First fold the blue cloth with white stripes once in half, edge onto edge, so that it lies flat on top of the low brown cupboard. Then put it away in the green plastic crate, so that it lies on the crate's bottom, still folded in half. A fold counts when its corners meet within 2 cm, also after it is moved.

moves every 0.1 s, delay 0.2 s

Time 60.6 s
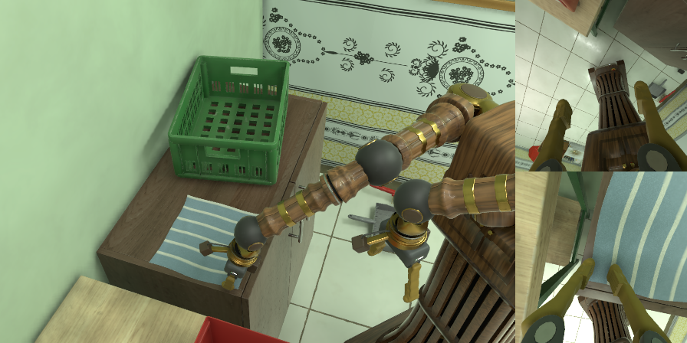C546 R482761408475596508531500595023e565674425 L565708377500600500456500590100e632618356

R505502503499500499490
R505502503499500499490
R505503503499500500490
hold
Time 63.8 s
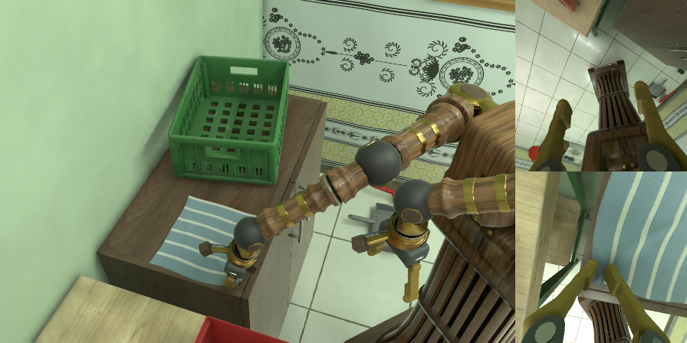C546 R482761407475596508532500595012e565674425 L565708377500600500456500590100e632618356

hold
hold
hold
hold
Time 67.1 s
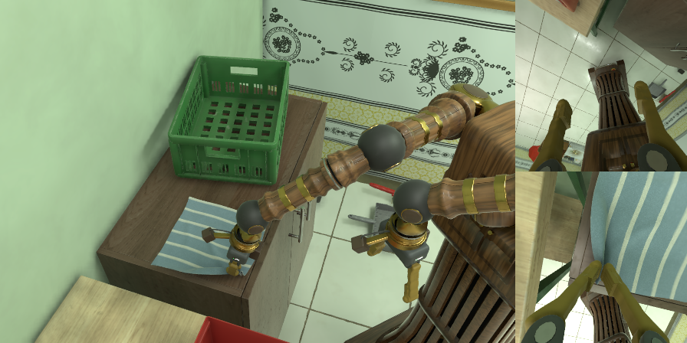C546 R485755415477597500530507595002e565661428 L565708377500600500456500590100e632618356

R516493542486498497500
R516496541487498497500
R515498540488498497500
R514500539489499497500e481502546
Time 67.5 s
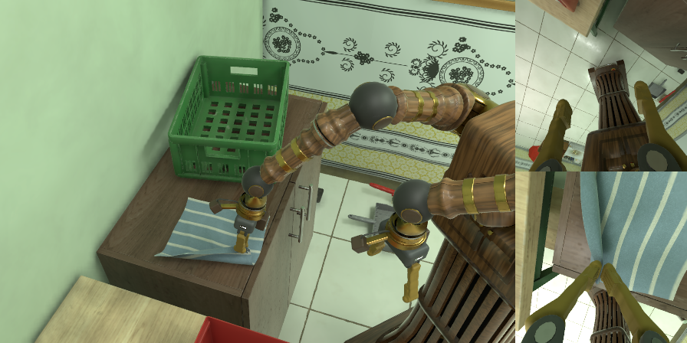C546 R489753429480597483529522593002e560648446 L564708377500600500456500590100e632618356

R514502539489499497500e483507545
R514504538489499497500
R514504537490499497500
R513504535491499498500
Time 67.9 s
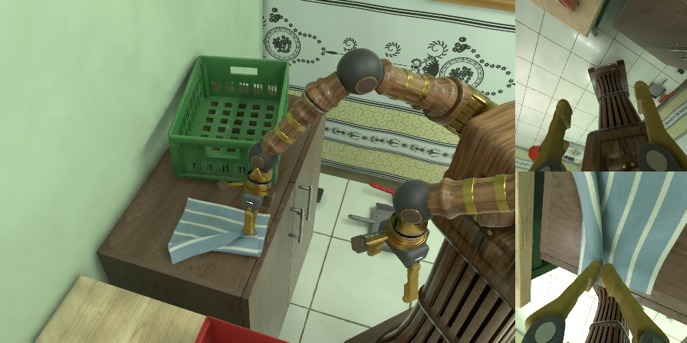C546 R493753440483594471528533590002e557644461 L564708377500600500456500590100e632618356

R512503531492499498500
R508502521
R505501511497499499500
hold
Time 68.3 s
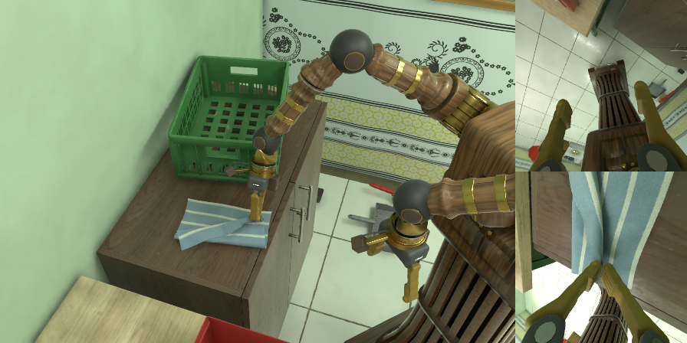C546 R498755452486591460528542586002e555645482 L564708377500600500456500590100e632619356

R502499501500500500500
hold
hold
hold
R502492501
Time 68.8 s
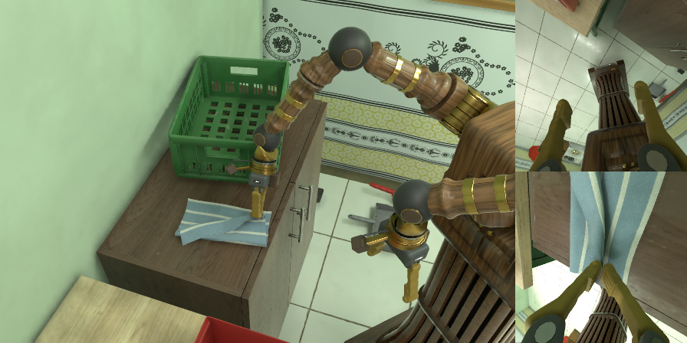C546 R498755453487590459527543586002e555645483 L564708377500600500456500590100e632619356

R502486502
R504488505502497500500
R507495507505494498500
R508505508506493498500
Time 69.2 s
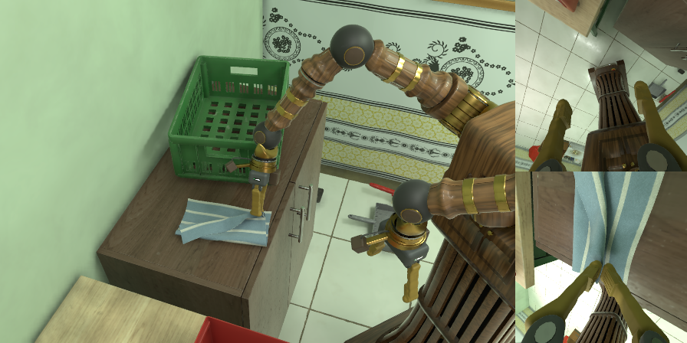C546 R498753453487590459527543586002e556643483 L564708377500600500456501590100e632619356

R508511507506493498500
R506509505504495499500
R504505503
R503500502501499500500
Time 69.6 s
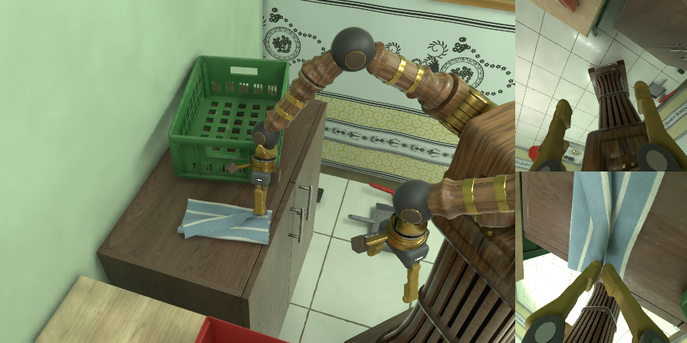C546 R500755455493593465520536591002e556644479 L564708377500600500456501590100e632619356

R502499501
hold
hold
R502498501500500500508
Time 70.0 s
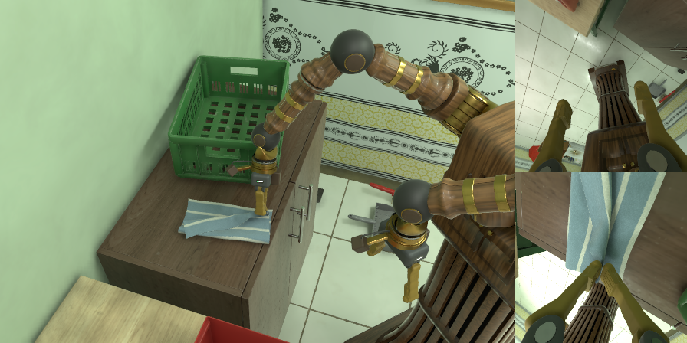C546 R500755455493594466519535592002e556644479 L564708377500600500456501590100e632619356

R502498502500500500518
R502497502
R502496502
R503491506503500496500
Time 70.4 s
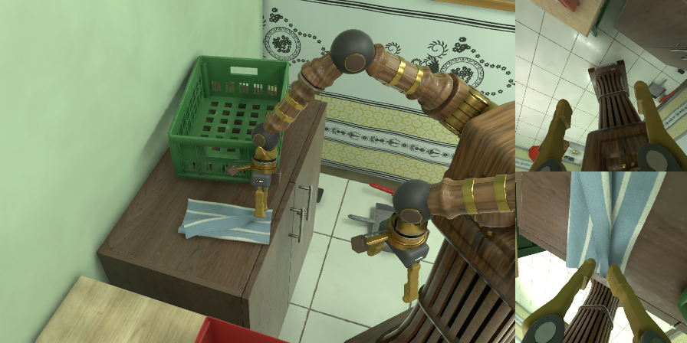C546 R501755455494594466519535592020e556643479 L564708377500600500456500590100e632619356

R503486510507499491500
R502481513511497487500
R499479513513496487500
R490481507511495495500
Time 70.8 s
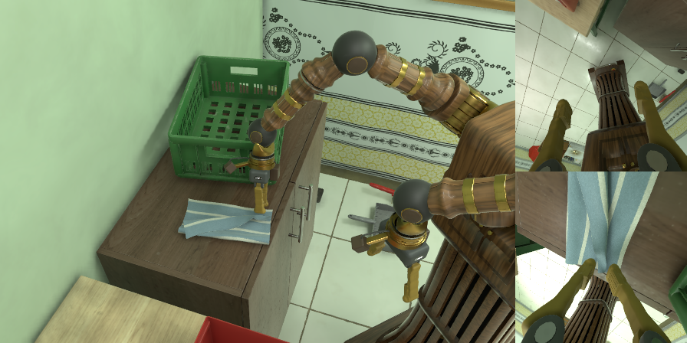C546 R501751458502596472521527594020e556643473 L564708377500600500456501590100e632619356

R479486499508493505500
R468490490505491513500
R460492485504490516500
R455493482503489518500
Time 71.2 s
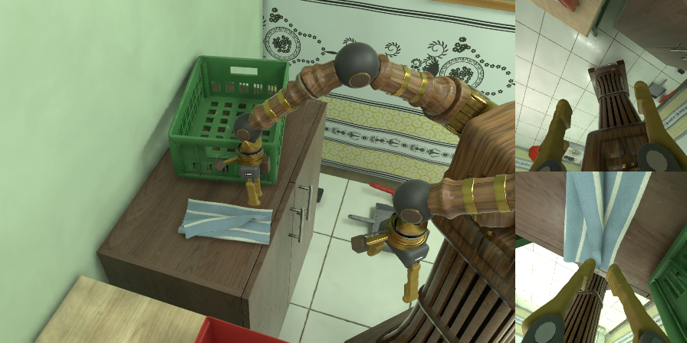C546 R494746459503599483513516598020e556644465 L564708377500600500456501590100e632619356

R454493482503489519500
R456493483503489520500
R459493484503490520500
R463495485503489520500
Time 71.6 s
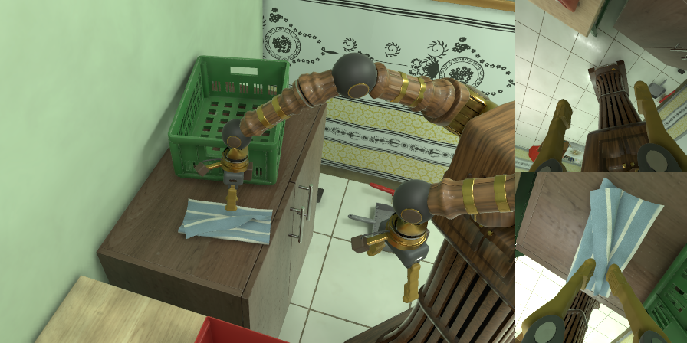C546 R477744452484598487496513599020e555649462 L564708377500600500456500590100e633619356

R465497487503490519500
R464503487502490517500
R462508486502492516500
R468514488502493514500
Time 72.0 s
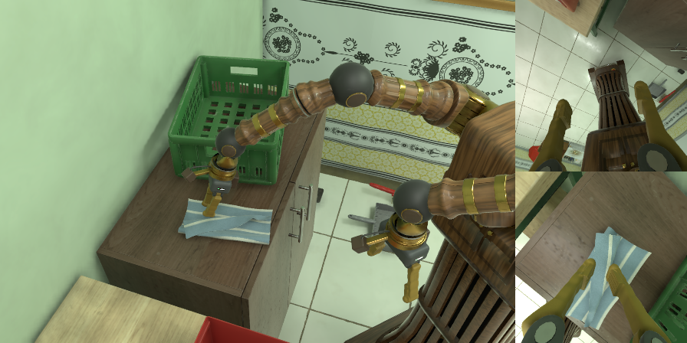C546 R463743446465593487481506598020e553654460 L564708377500600500456500590100e632618356

R477516491502494512500
R489511496501496508500
R497505500500498505500
hold
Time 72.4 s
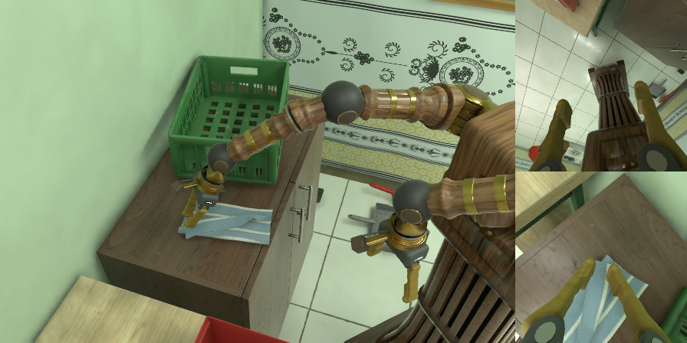C546 R453748442453587487473500596020e549664459 L564708377500600500456500590100e633619356

hold
hold
R503501501501506501503
R502505500502511502505
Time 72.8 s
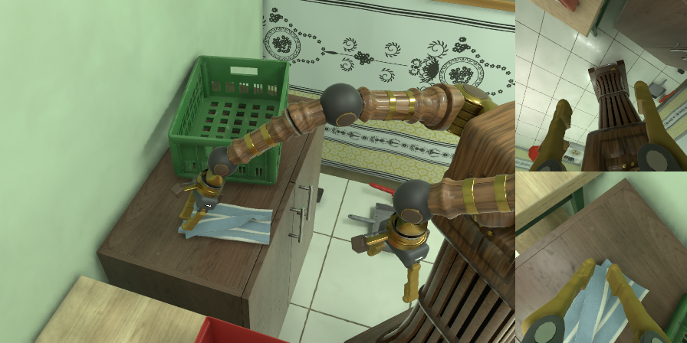C546 R452749442452586486472500596020e549664459 L564708377500600500456500590100e632619356

R501508497504516503500
R501508497505518504500
R502508497505518504500
R504509499504516504500
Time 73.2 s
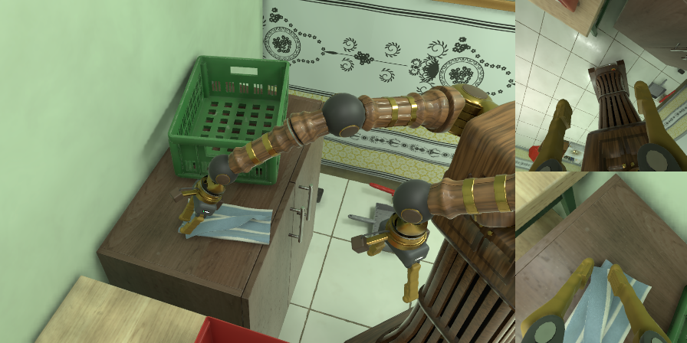C546 R451752441448586498489496599025e551669451 L564708377500600500456501590100e632619356

R505511500502511503500
R505512502
R505512503500502500500
R506512504
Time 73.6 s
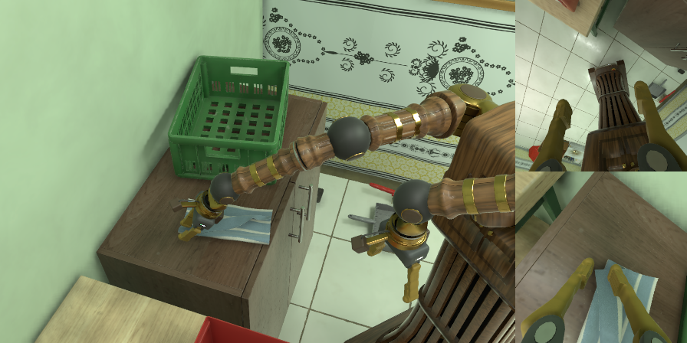C546 R451756440446584509504492600025e552676443 L564708377500600500456501590100e632619357

R506508505
hold
hold
hold
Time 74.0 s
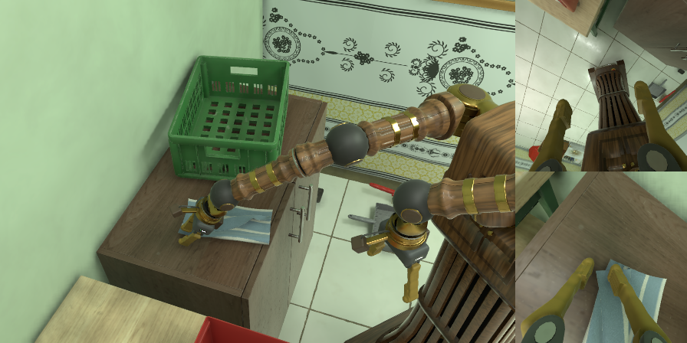C546 R450760440446584509504492600025e552679444 L564708377500600500456500590100e633619356

R507500506500501500497
R507500507500501500492
R507501507
R507500507500500500488
R507500508
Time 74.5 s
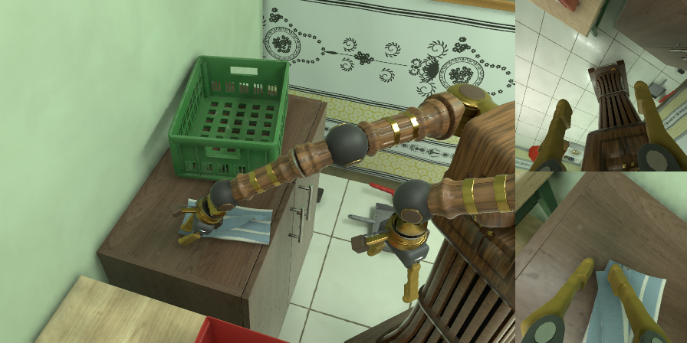C546 R450760440446584509504492600025e552679444 L564708377500600500456500590100e632619356

hold
hold
hold
hold
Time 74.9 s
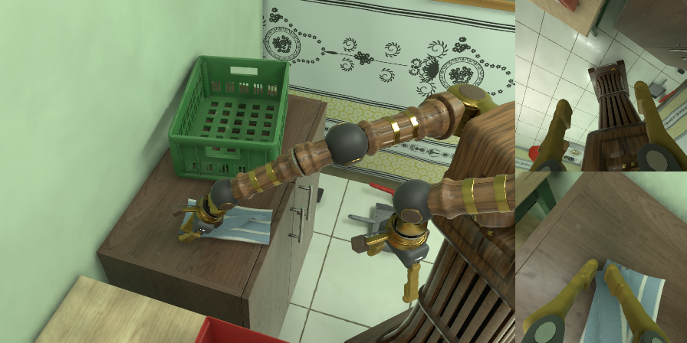C546 R450760441446583509503491600013e552679444 L564708377500600500456500590100e632619356

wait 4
R507500505
hold
hold
R507492505
R506485506499500500516
R505483509498497500500
R505490514497495500527
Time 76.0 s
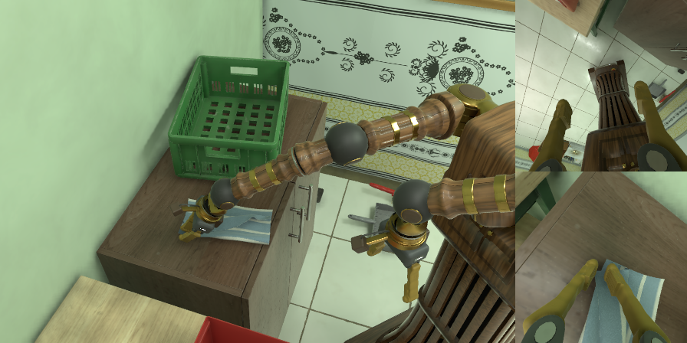C546 R450758441445583509503492600017e552677444 L564708377500600500456501590100e632619356

R504495518496493499500
R503497518495492500521
R502496517495491500500
R503496516495492500500e490515524
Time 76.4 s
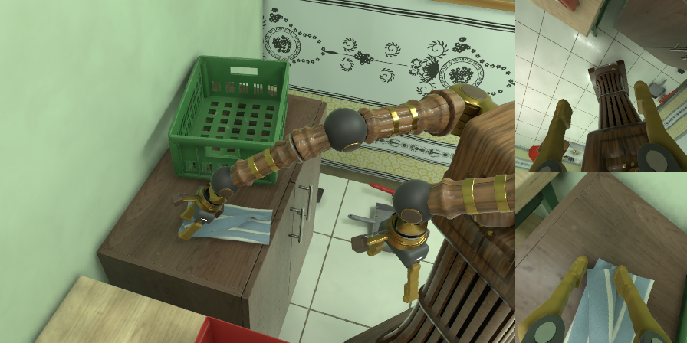C546 R450756446446584501496496600054e550671451 L564708377500600500456500590100e632619356

R503496512496495500500
hold
hold
hold
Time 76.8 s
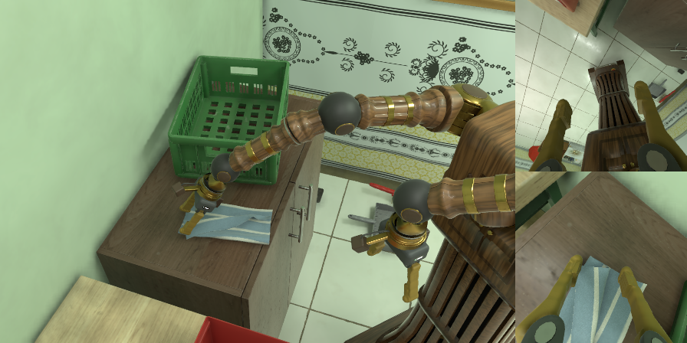C546 R450755449446584493488500599060e549668458 L564708377500600500456500590100e632618356

hold
R505504504500504499500
R506510504500507499500
R506515504500506499500
R505513503500504500500
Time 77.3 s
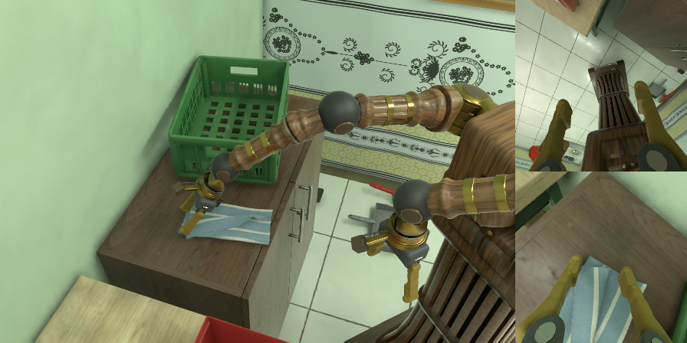C546 R450756449446584494490501600060e549670457 L564708377500600500456501590100e632618356

R505509504
hold
hold
hold
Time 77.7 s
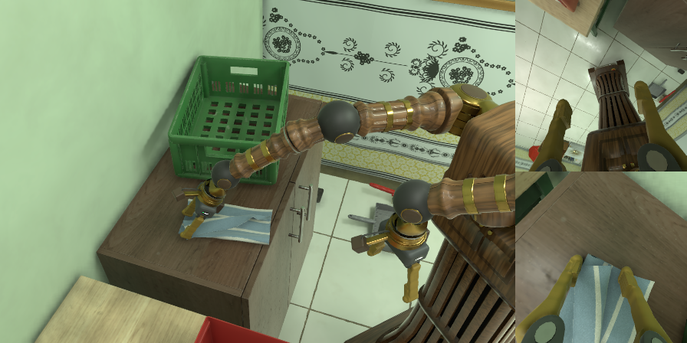C546 R451760449446584497495500600060e548673455 L564708377500600500456500590100e632618356

R505502502500499499507
R505502500500498499514
R506502499
R506502499500498500507
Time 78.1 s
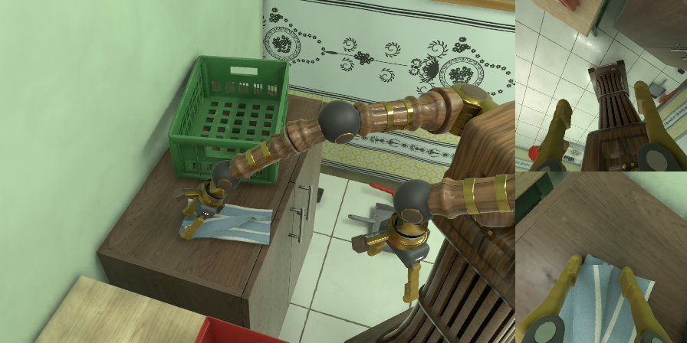C546 R451760449447584497494500600068e548673455 L565708377500600500456500590100e632618356

R506502498499497500500
R505502498500497500507
R505502498500497500500
R505502499500497500507
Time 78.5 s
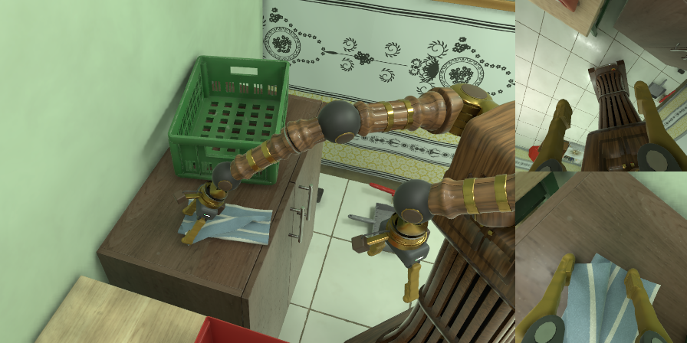C546 R451760447447585495491500600088e548673455 L565708377500600500456500590100e632618356

R506502498499497500500
R506502499
R505502500500498500500
hold
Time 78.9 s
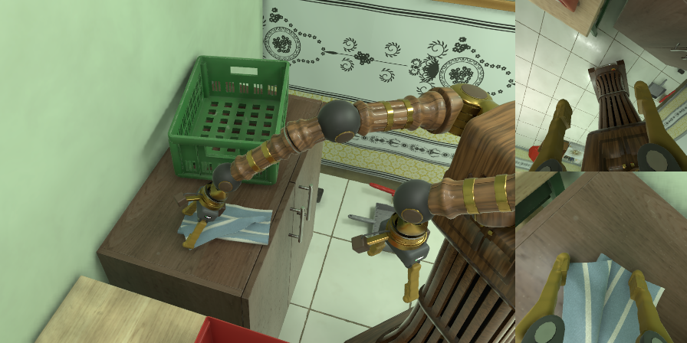C546 R451761445447584493487500599095e548672456 L565708377500600500456500590100e632618356

hold
hold
R505494503
R505487502500500500490
R505482499500497500490
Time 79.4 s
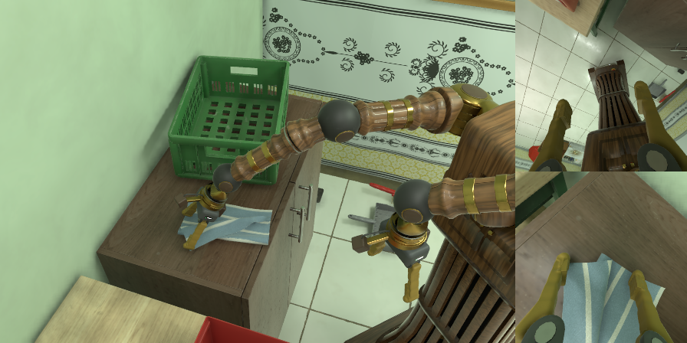C546 R452761445447584492486500599095e548672456 L565708377500600500456500590100e632618356

R505482495500494500469
R507486491500490499500
R507491488500488498465
R508492486500487498500
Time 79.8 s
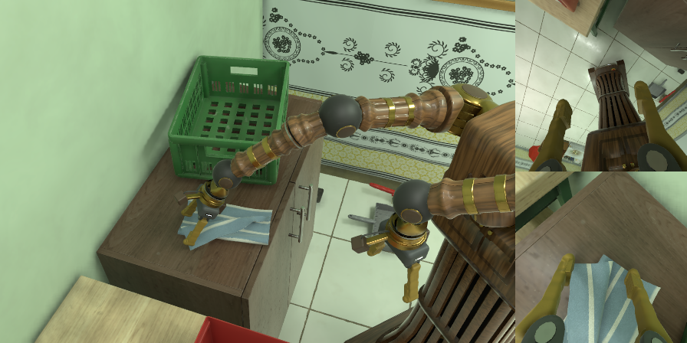C546 R452756443447585491483500598075e549668456 L564708377500600500456500590100e632618356

R508492485500486499470
R508492486500487499500
R508493487500488499500
R507495492500492499500
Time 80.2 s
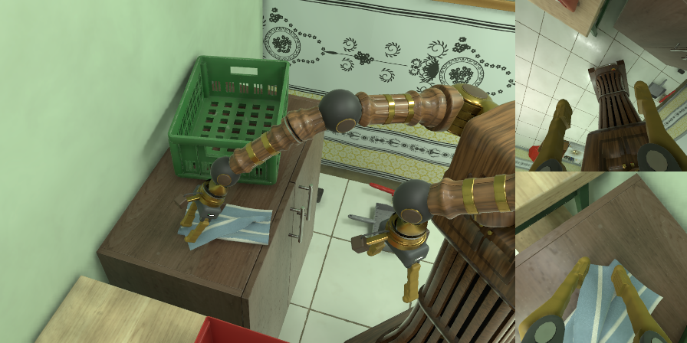C546 R454754437452586482465500594022e549667459 L564708377500600500456500590100e632618356

hold
hold
hold
R504505502500499501500
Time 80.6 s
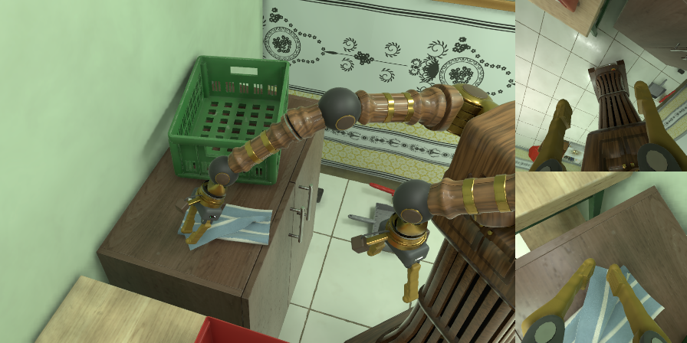C546 R455752434455587478457500590021e549667459 L564708377500600500456500590100e632618356

R504511502
R505515503500499500500
R504515504500499500500
R505515504
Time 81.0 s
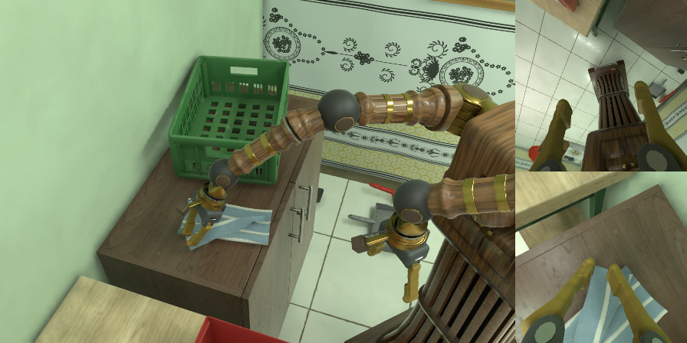C546 R454756433455586478456500590021e548669459 L564708377500600500456500590100e632618356

R505513503
R505508502
hold
hold
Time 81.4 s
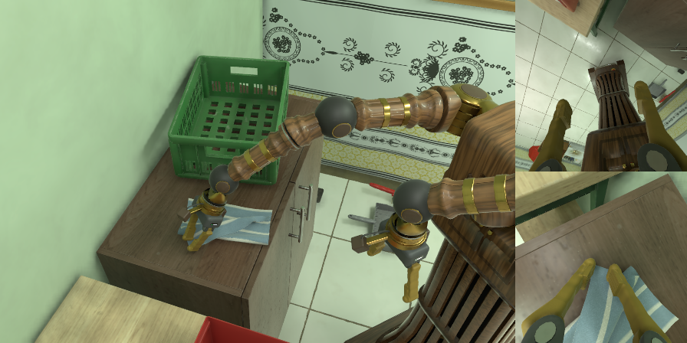C546 R454760434455586478455500589021e547673460 L564708377500600500456500590100e632618356

R506502503
R506502503499500500493
hold
hold
hold
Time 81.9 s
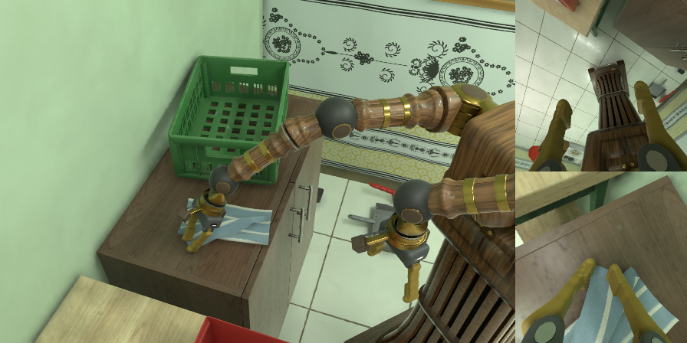C546 R454760433455586477455500589019e547673460 L565708377500600500456500590100e632618356

hold
hold
hold
hold
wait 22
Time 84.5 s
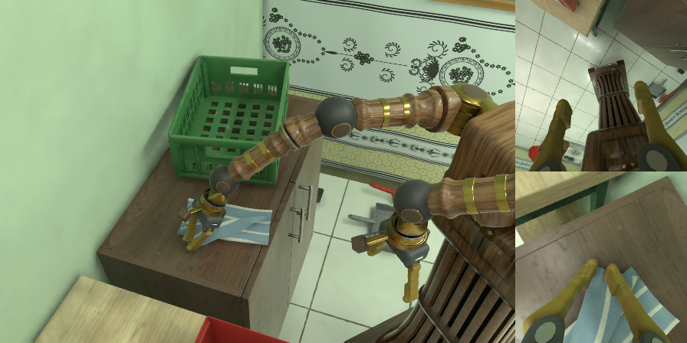C546 R454761433454586477455500589014e547673460 L565708377500600500456500590100e632618356

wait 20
R506502503500501499493
R506502503500501499493
R506503503500500499493
R506502503500500500505
R506502504500500500495
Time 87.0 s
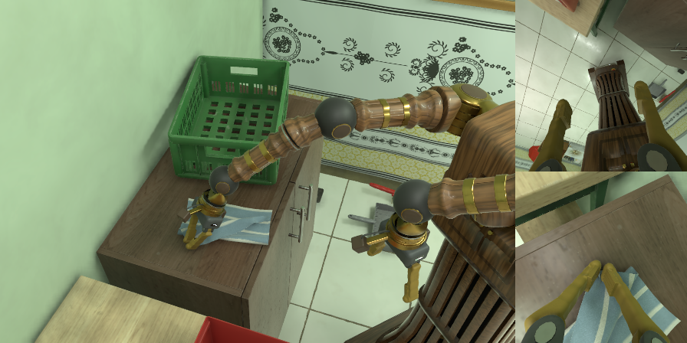C546 R454761433455586477455500589003e547674460 L564708377500600500456500590100e632618356

hold
R506503504
hold
hold
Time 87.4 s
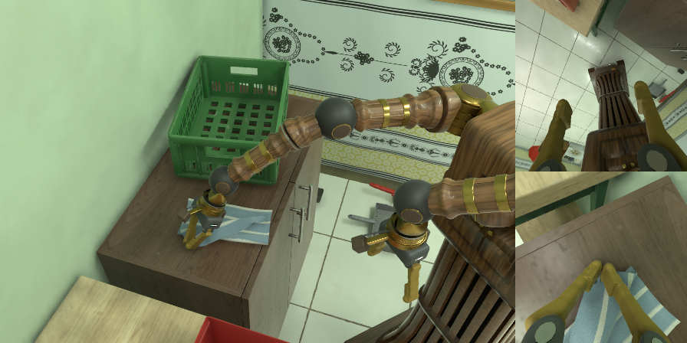C546 R454761433455586477455500589001e547674460 L565708377500600500456500590100e632618356

hold
R506494506499502499500
R506486510499504499500
R505478516498507500500
R504473521497509500500
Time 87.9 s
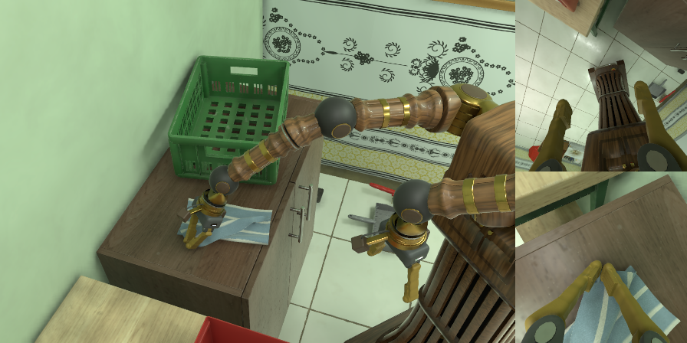C546 R454760434455586477456501590001e547672460 L564708377500600500456501590100e632618356

R503474527495513500500
R501477533494517500500
R500480538493519500500
R500483540492520500500
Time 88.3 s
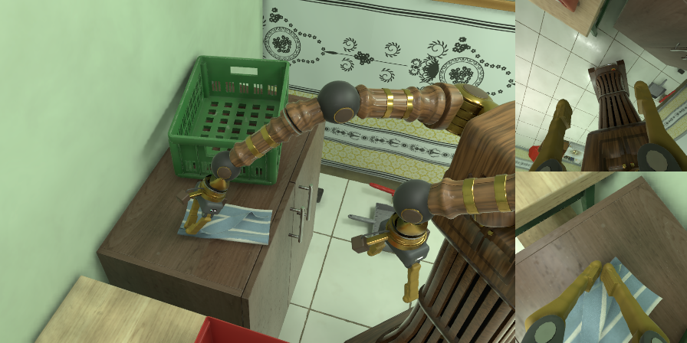C546 R455752441452585479467505594001e548665463 L564708377500600500456500590100e632618356

R499487544492521500500
R497493546493521500500
R496501544494519500500
R495510539495516500500
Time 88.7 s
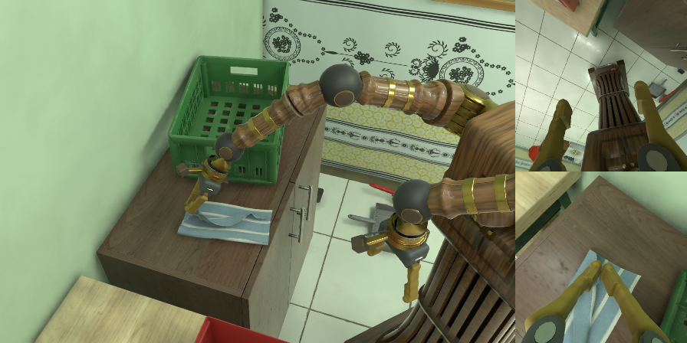C546 R453747456447584484494515599001e549658470 L564708377500600500456500590100e632618356

R496517530496512500500
R497520522497509500500
R499514513
hold
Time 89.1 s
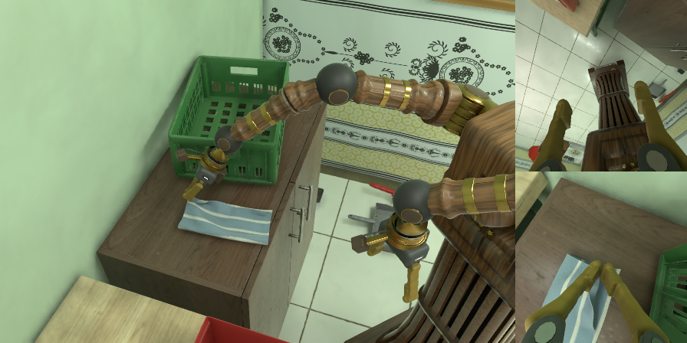C546 R451752467446583488510520597001e548663474 L564708377500600500456500590100e632618356

hold
hold
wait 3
R503498502
hold
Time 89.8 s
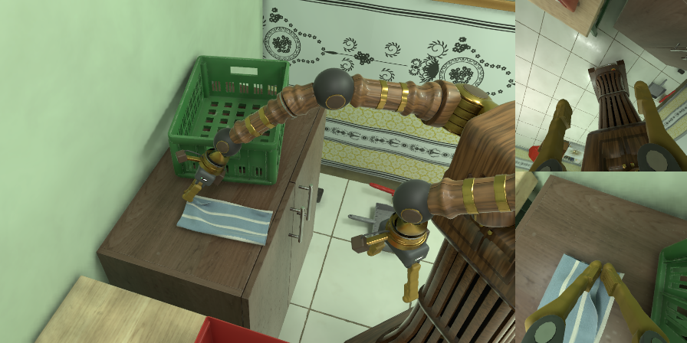C546 R450754468445583489511521597001e547665474 L564708377500600500456500590100e632618356

hold
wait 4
R504491501501502500500
R505484500503504499500
R505480501505506498500
